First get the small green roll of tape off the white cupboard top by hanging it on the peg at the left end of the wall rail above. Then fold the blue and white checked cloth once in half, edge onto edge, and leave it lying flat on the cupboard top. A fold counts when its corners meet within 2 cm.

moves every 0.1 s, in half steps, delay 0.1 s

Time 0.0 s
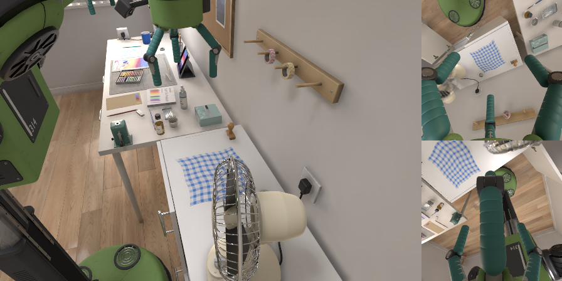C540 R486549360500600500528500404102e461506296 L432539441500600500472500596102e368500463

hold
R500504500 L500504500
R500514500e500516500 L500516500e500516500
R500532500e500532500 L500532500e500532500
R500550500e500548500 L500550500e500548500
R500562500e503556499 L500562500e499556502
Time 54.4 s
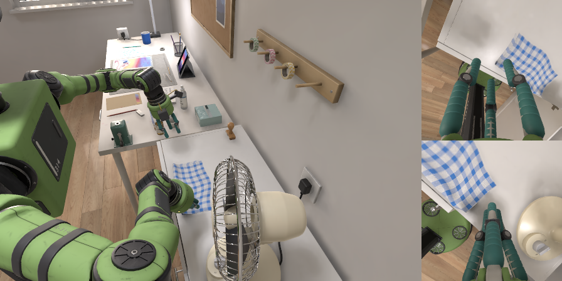C540 R484659366534586539592461505004e474581281 L459646442520598507596482479043e395611480

R490508505492504506500
R480514510486510510500
R468522515478516516500
R459528518473518519500
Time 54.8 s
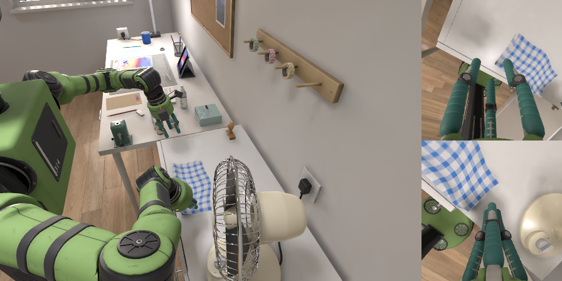C540 R482661367532589531594466503004e477580287 L459646442520598507596482479043e395611480

R454530519470520522500
R456532520472520521500
R461536517476518517500
R467542511484512512500
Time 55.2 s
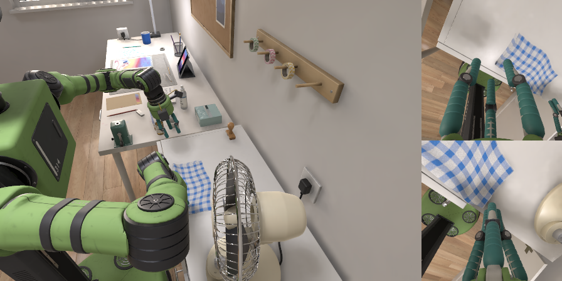C540 R474667370523596513597477497004e480581302 L459646442520598507596482479043e395611480

R476544503
R485540500497502503500
R490536497
R494530498
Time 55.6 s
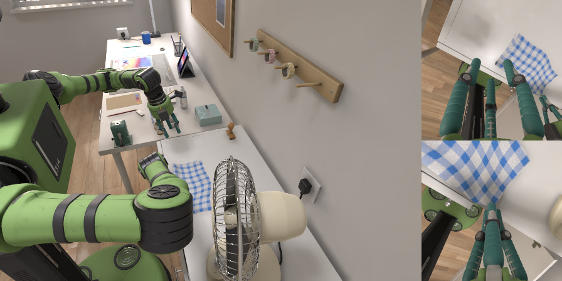C540 R471673371521597508598480495004e480585307 L459646442520598507596482479043e395611480

R494526498
R494520500
R496514499
hold
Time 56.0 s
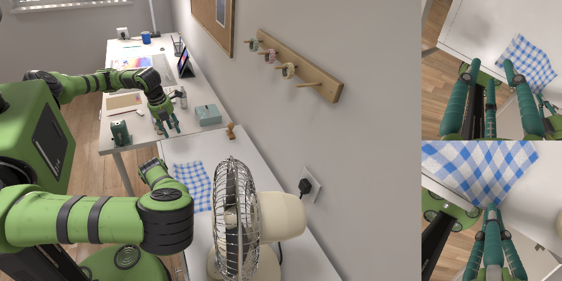C540 R470678370520598509598480495004e480589308 L459646442520598507596482479043e395611480

hold
R501492498
R503474499
R505456497503498499500
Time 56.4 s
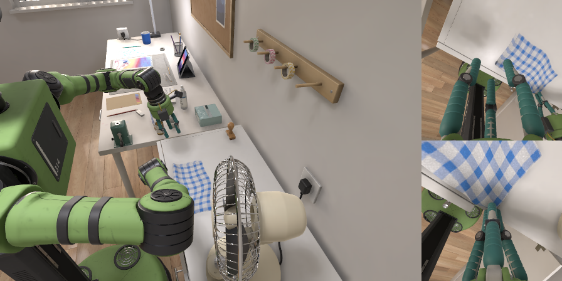C540 R470677370520598509598480495004e480588307 L459646442520598507596482479043e395611480

R513444493506496495500
R524444491511492491500
R540448487519486485500
R551454485528480479500
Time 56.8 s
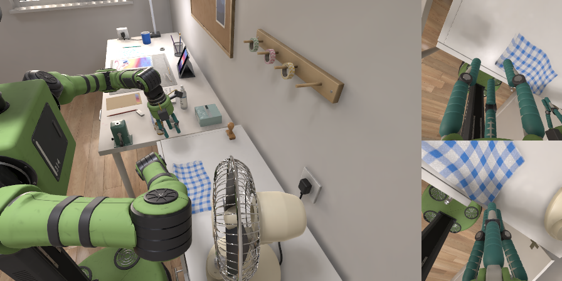C540 R474668369524596515597476498004e480582301 L459646442520598507596482479043e395611480

R556458482531478476500
R552462483530480478500
R542468488524482483500
R530478493516488488500
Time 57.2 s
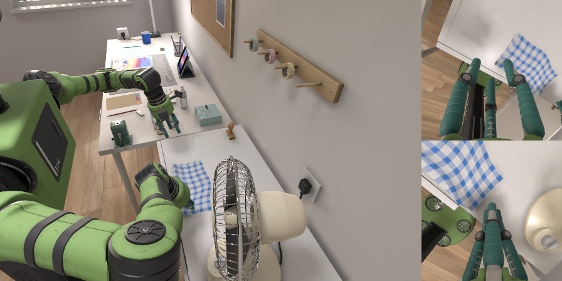C540 R482661366533588534593464504004e476581285 L459646442520598507596482479043e394611480

R516488497
R507496498503498497500
hold
hold
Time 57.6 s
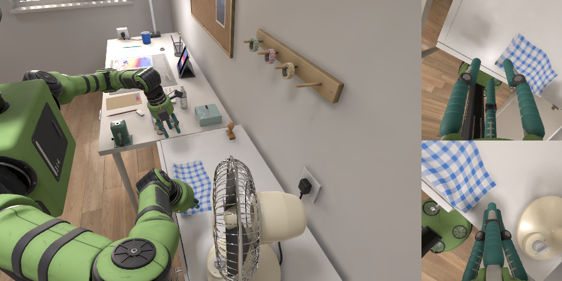C540 R485659366534586538592461505004e475581281 L459646442520598507596482479043e395611480

hold
R488490492500500500540
R476476484500500500540e492484487
R462460475500500500540e486474470
R455452469500500500540e482470465
